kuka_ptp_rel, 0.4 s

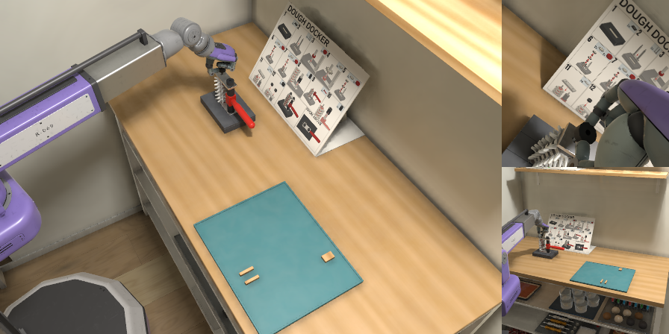R joints 2 92 178 -9 -56 16, 822 -34 156, 1 1 -100, 96 -26 1, 4, tips 17 30 104, 18 65 105, 7 32 72, -8 30 66, -17 31 59. Torso joints 708. Base. Camera 27 -942 1172, 45 44 -78, 70 -71 0

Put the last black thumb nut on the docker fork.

PTP_REL {A1 -0.05, A2 -0.21, A3 -0.3, A4 -0.06, A5 0.19, A6 0.10}
GRIP(0.0)
